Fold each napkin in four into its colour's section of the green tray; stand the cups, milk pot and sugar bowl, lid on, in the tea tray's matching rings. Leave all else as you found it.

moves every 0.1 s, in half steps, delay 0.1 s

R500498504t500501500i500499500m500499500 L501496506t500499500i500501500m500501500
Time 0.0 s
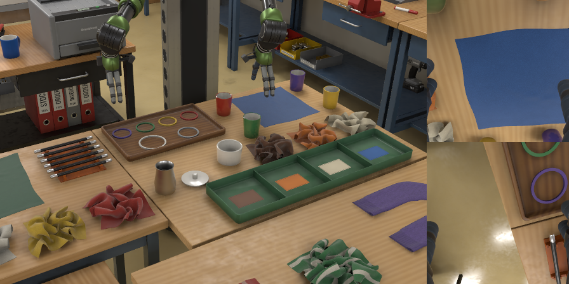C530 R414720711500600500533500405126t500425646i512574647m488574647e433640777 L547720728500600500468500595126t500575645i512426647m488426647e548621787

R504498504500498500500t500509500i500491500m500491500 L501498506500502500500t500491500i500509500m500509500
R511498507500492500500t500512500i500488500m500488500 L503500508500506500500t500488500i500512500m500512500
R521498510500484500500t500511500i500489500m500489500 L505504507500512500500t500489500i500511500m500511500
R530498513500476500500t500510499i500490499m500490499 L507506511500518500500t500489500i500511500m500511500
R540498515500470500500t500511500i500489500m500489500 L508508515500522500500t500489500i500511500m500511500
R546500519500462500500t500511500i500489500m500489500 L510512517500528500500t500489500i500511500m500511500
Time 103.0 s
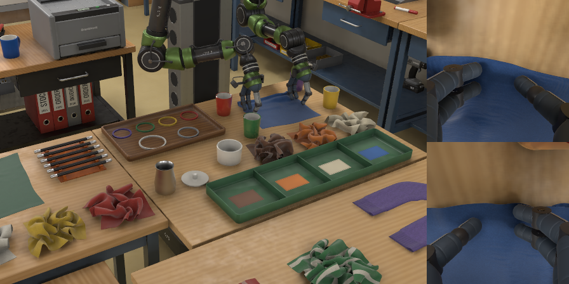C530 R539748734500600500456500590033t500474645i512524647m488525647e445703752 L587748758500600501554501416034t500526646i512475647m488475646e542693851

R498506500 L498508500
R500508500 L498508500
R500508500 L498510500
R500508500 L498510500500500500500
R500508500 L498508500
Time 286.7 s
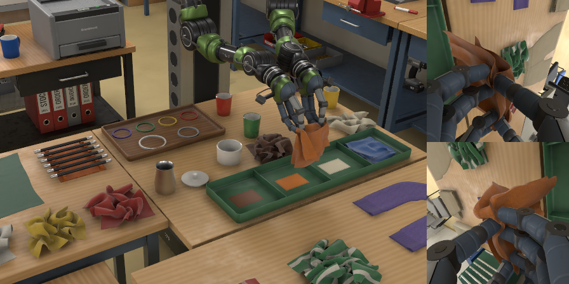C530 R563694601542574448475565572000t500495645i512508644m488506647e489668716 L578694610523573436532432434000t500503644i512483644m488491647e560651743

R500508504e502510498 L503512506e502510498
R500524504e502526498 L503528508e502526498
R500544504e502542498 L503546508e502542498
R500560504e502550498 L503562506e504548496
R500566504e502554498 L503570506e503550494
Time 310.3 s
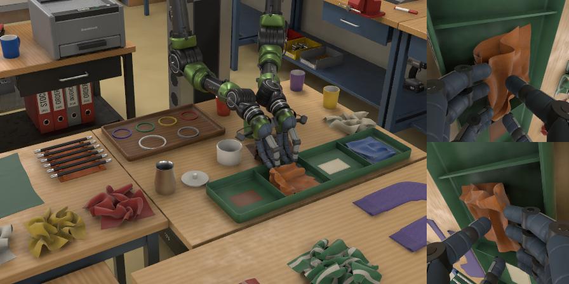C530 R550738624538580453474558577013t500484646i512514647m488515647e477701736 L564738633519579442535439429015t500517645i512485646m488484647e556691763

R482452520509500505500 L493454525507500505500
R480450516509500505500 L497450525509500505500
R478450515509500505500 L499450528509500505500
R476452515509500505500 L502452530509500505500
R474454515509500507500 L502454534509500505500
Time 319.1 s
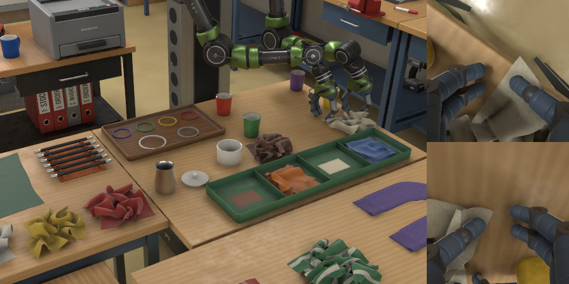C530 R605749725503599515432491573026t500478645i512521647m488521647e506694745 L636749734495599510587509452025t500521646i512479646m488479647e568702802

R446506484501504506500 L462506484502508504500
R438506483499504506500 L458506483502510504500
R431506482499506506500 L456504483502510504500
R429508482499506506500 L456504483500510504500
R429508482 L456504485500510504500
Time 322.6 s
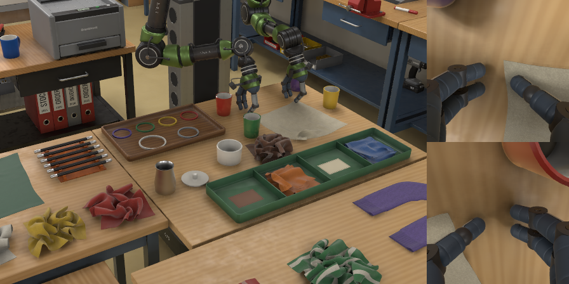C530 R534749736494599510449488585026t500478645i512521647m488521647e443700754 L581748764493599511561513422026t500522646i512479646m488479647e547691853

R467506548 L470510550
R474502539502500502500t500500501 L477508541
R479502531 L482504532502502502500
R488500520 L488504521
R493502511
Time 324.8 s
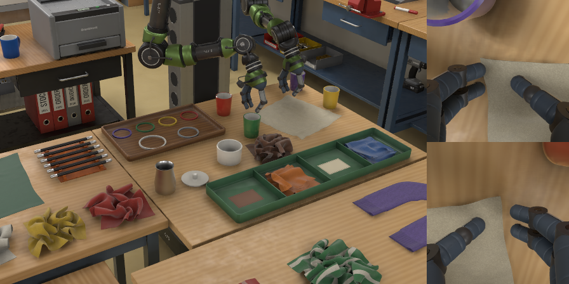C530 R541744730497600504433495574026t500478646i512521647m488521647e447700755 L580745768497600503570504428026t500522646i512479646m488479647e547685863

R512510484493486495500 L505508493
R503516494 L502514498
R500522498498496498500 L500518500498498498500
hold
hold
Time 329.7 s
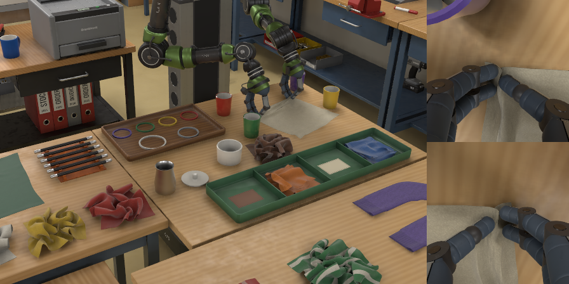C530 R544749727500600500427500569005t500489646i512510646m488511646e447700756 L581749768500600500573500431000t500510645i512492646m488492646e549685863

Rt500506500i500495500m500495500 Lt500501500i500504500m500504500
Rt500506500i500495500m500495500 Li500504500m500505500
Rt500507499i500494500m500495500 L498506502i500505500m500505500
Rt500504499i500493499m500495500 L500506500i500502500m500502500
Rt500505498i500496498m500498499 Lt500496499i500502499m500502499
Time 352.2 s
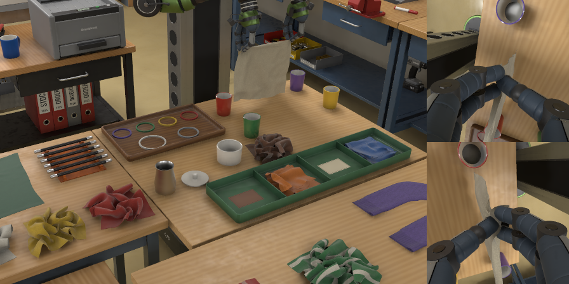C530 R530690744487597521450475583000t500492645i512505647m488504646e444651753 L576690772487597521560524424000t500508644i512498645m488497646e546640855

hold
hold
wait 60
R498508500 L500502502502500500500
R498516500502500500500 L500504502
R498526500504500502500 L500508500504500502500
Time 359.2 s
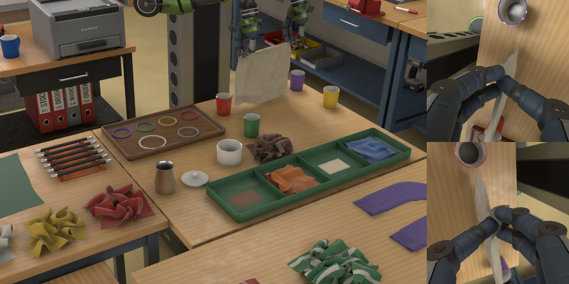C530 R530696744485596524450472582000t500492645i512505647m488504646e445651754 L576692772486596524560528425000t500508644i512498645m488497646e547642853

R528524450507500505500 L529520454509500505500
R530522448507500505500 L532520450507500505500
R528520450506500503500 L530520450506500503500
R529520452 L529518452
R525520455502500502500 L527518457504500502500
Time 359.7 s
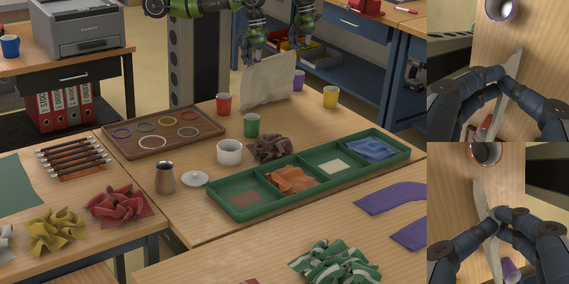C530 R536701735482594529452465580000t500492645i512505647m488504646e454653755 L582697763482594529559534427000t500508644i512498645m488497646e549648839

R525520455502500502500 L527518457
R525520457 L527520457502500502500
R525520455502500502500 L525520457
R525522457500500500500 L525522459
R523522457498500498500 L525522459498500498500
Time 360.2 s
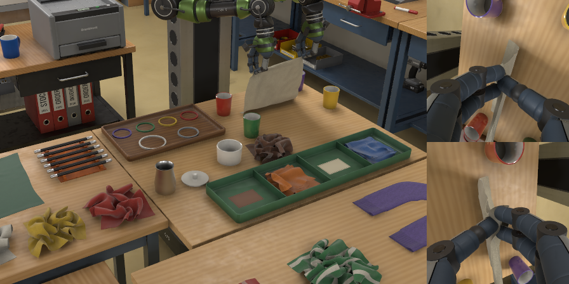C530 R541705726481593532452463580000t500492645i512505647m488504646e463653753 L587701754481593532558537427000t500508644i512498645m488497646e553651828

R523524459496500496500 L525524459496500496500
R521524459493500495500 L524524461494500497500
R522526461491500495500 L522526463493500495500
R522528461491500495500 L522528463493500495500
R522530463491500495500 L522528463491500495500
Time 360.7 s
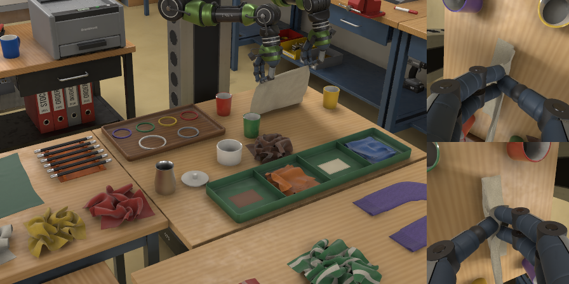C530 R546710718482594530451465580000t500492645i512505647m488504646e469653751 L592705746482594530559535427000t500508644i512498645m488497646e556653820

R520532463489500495500 L522530463489500493500
R518534466487500493500 L520532465487500491500
R518534466485500490500 L520534467485500490500
R517532470483500490500 L517532472485500490500
R515530474485500490500 L515530476485500492500
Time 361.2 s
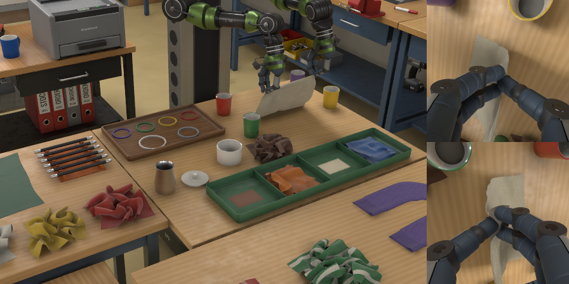C530 R551717710486596523450473582000t500492645i512505647m488504646e472653749 L597712738486596523560527425000t500508644i512498645m488497646e558653817

R512524480487500491500 L512524480487500493500
R508518485 L509520487489500493500
R503512492494500497500
hold
hold
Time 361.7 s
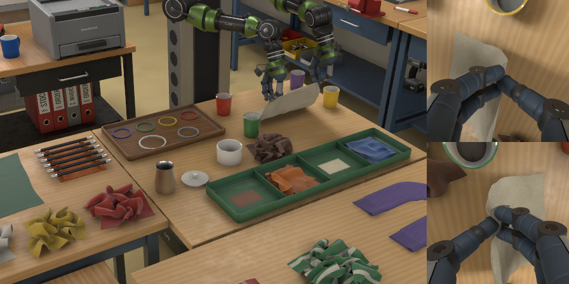C530 R553722706490598516449481584000t500492645i512505647m488504646e472653749 L600717733491598516561518423000t500508644i512498645m488497646e558653817

hold
hold
hold
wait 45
R496504500498500498500 L498504500498500498500
R496510500494500497500 L496510500494500497500
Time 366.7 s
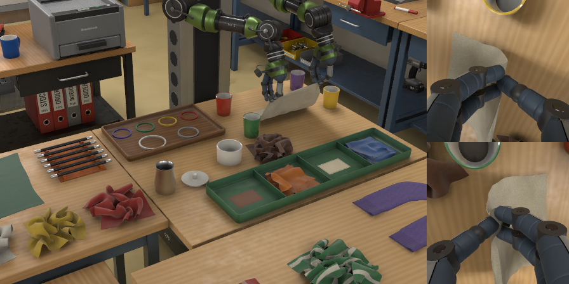C530 R553722705491598515449482584000t500492645i512505647m488504646e472653749 L600717733491599515561517423000t500508644i512498645m488497646e558653817

R492520503489500493500 L494518503489502495500
R491526505485500492500 L493524505487502491500
R489532507483500490500 L491530507483502490500
R487536512480500488500 L487532514480502488500
R484534518480500488500 L484532520480502488500
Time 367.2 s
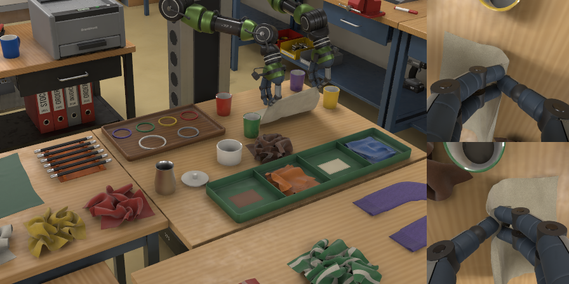C530 R553726706495600507448492585000t500492645i512505647m488504646e469653751 L599722733496600507561508421000t500508644i512498645m488497646e556653821

R480532522480500488500 L479532529480500488500
R479528527482500488500 L478530533483500490500
R477528529485500490500 L474528537483500490500
R479524529487500489500 L474526537485500492500
R479524529487500491500 L474526537487500493500
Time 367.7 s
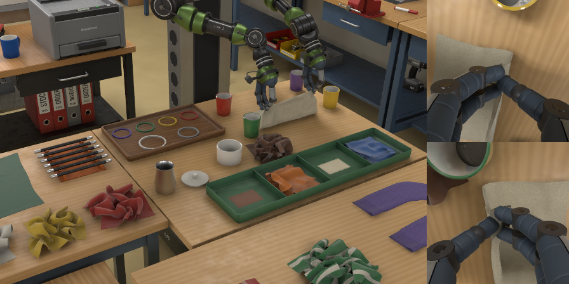C530 R549733710503600495448506585000t500493645i512505647m488504646e461653754 L595728738503600495561494421000t500508644i512498645m488497646e552650831

R479522529489500493500 L476526537489500493500
R479522529491498495500 L476526537491500495500
R481522526493500495500 L478528535493500495500
R481524524 L478530533
R483526524498500498500 L479532531
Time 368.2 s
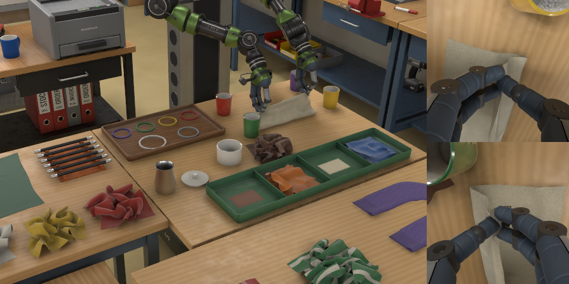C530 R546737714507599489449513585000t500493645i512505647m488504646e455653754 L591733744507599489560487421000t500508644i512498645m488497646e551648840

R484526522 L481534530
R484528522502500502500 L483534528502500502500
R486528520 L485536526
R488526518504500504500 L487534524504500504500
R490524515506500503500 L488532521506500503500
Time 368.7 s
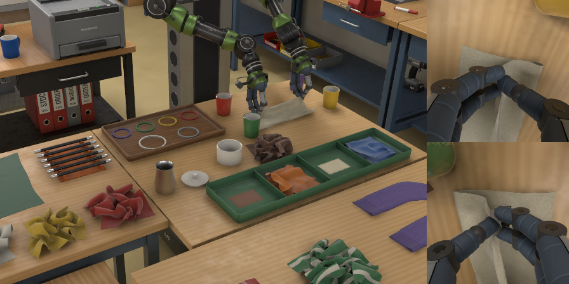C530 R543743719506599489449513585000t500493645i512505647m488504646e454653754 L588740750507599489560487421000t500508644i512498645m488497646e551647843

R491520513506500503500 L492526515506500503500
R493516511 L493520511504500504500
hold
L497506506
hold
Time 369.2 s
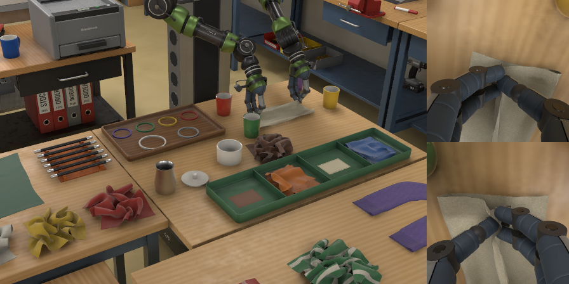C530 R542746721505600492449509585000t500493645i512505647m488504646e455653754 L586745752505600492560491421000t500508644i512498645m488497646e552647842

hold
hold
R498500500
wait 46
R496502500502500502500 L502502500502500502500
R496504502504500504500 L502506500504502502500
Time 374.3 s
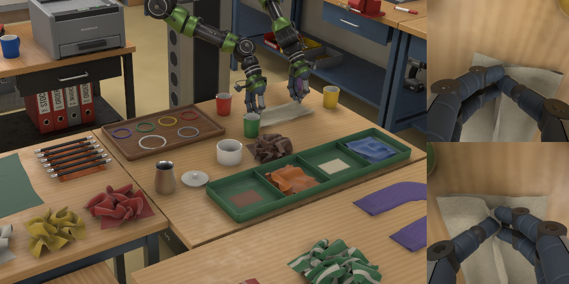C530 R542746721505600492448509585000t500493645i512505647m488504646e455653754 L586745753505600492560491421000t500508644i512498645m488497646e552647842

R496506504506500503500 L502510500506502501500
R496506504506500503500 L502510500506502503500
R495506505504500504500 L504510500
R495506505504500504500 L504510500504502504500
hold
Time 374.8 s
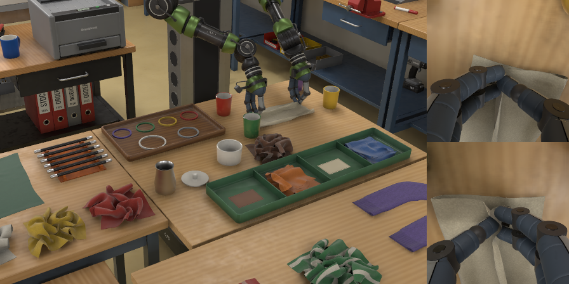C530 R542747722503600496448505585000t500493645i512505647m488504646e456653754 L586747753503600496560495420000t500508644i512498645m488497646e551648840

hold
hold
hold
hold
R496500502t500514492i500489494m500491495 L498500504t500489494i500507496m500509495
R493500507t500499497i500503498m500505499 L497500506t500501499i500494500m500496499
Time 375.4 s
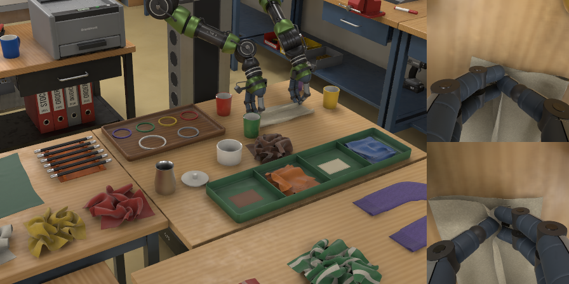C530 R542748722502600497448504585000t500493645i512505647m488504646e456653754 L587748752502600497559496419000t500508644i512498645m488497646e551648839

R491500509t500482500i500519500m500519500 L495500509t500516501i500482501m500483500
R491498511t500476501i500520501m500524501 L495500511t500519502i500476502m500477501
R493498513t500477502i500523501m500523501 L493498511t500521501i500477501m500477501
R493498513t500488500i500513500m500513500 L493498509t500511501i500486501m500486501
R493496511t500496500 L493496509t500505500i500494500m500494500
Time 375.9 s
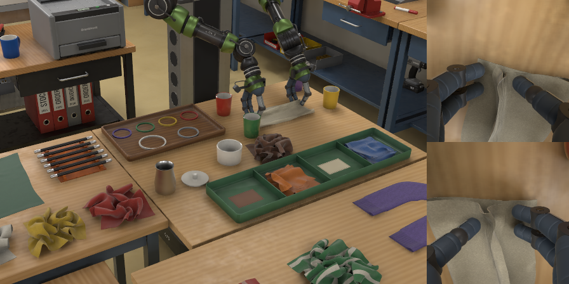C530 R540748724502600497448504585039t500470646i512526647m488527647e455653754 L586748754502600497559496419034t500527645i512475647m488475647e551648840

R493494509 L493494509
R495494507
hold
L498498502
hold
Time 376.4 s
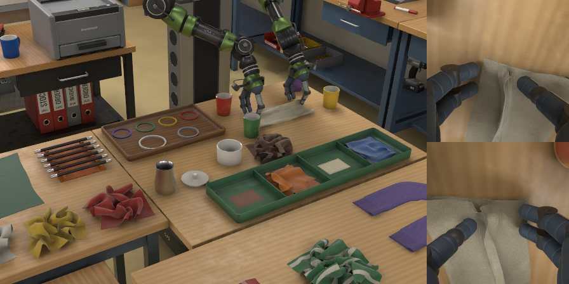C530 R539747725502600497448504585044t500468645i512530646m488530646e453652754 L585747756502600497559496419040t500529646i512472647m488472647e551647842

hold
R500494500t500508500i500492500m500492500 L500494500t500492500i500509500m500508500
R502490498t500512500i500488500m500489500 L500490496t500488500i500512500m500512500
R505486493502500500500t500512500i500488500m500489500 L501484492500500502500t500488500i500512500m500512500
R507486487t500508500i500493500m500493500 L502484486498502504500t500497499i500502499m500502499
R510488481504500500500t500505498i500497499m500497499 L506488481497504512500t500492497i500506498m500506498
R513492476506500499500t500503500i500497500m500498500 L507494475496506517500t500498500i500502500m500501500
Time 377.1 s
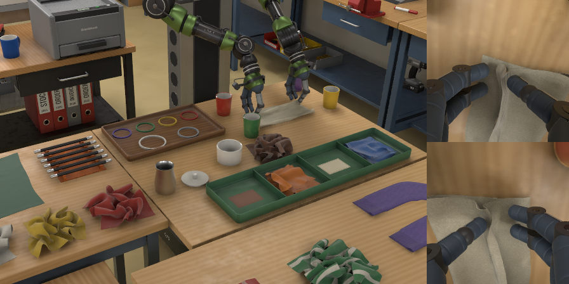C530 R540745724502600497448503585021t500480646i512519647m488519646e453652754 L585745754501600497559497419018t500518645i512483647m488483647e551647842

R514496478t500502500i500498500 L507496475494506519500t500492498i500507499m500507499
R510498481504500502500t500507498i500494499m500495499 L506498479496504515500t500489496i500510497m500509497
R507498487t500499500i500500501m500499500 L504498485t500500501i500501501m500501501
Rt500506498i500495499m500496499 L501498494498502504500t500499500i500501500m500501500
Rt500498502i500500501m500499501 Lt500507503i500495502m500496502
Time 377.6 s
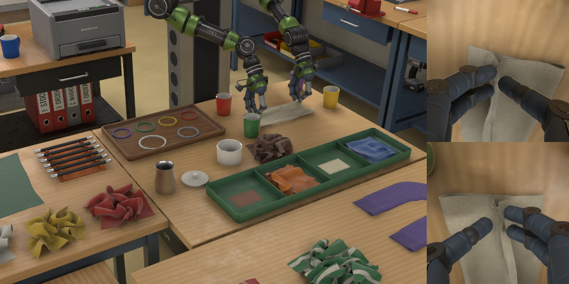C530 R542744720501600501448500585011t500486644i512514646m488516646e456653754 L586744750491599495557501418001t500508642i512491644m488490644e548648837

Rt500503500i500497499m500498500 Lt500504502m500498501
Rt500497501i500501500m500500501
Ri500501500
Rt500498501 L498500500
R500504500 L498504500
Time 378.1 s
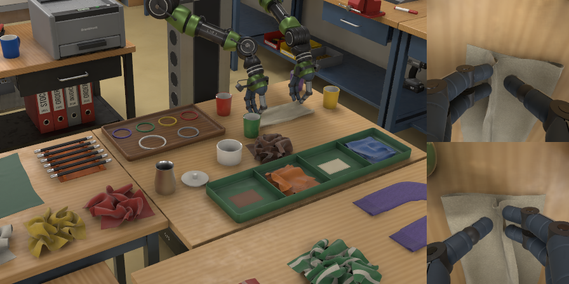C530 R542744720501600501448500585011t500485645i512514646m488515646e456653754 L586744750490599494556501417011t500515646i512486646m488486646e548649836

R498510500 L498510500
R498514500 L500512500
R498516502 L500514502
R500514502 L500514502
R500514502 L498514502
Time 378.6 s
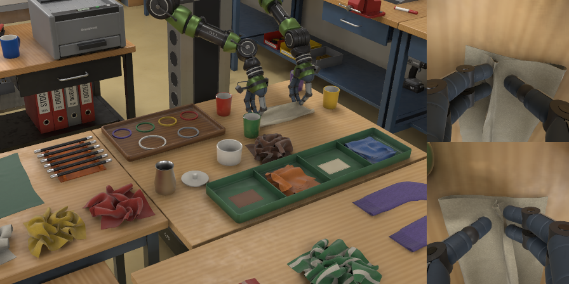C530 R542746720501600501448500585013t500485646i512514646m488515647e457653754 L586746750490599494556501417012t500515646i512486646m488486646e548649836

L498510500
hold
hold
hold
hold
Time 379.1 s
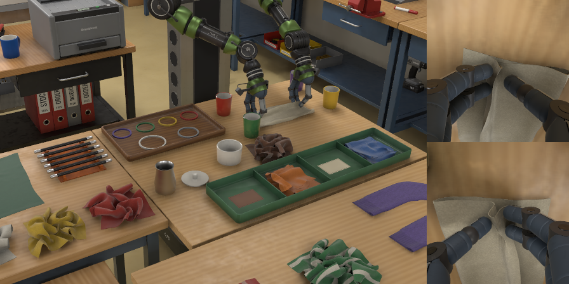C530 R542748720501600501448500585013t500485646i512514646m488515647e458653754 L586748750490599494556501417012t500515646i512486646m488486646e549649835

R498500500 L500502502
R498502500
R498504500 L498504500
R500504500 L498506500
R500504500 L498506500
R500504500 L498506500
hold
